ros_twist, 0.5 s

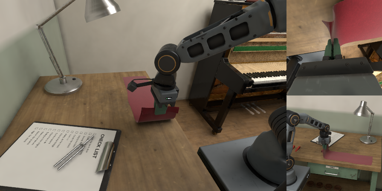R 270 334 75, 3 0 -100, 100 -2 3, 3. Camera -117 518 412, 80 -24 -55, -25 -97 6

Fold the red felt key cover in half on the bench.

twist: {linear: {x: 0.078, y: -0.001, z: 0.071}, angular: {x: 0.01, y: -0.02, z: 0.00}}
gripper: {position: 0.003}
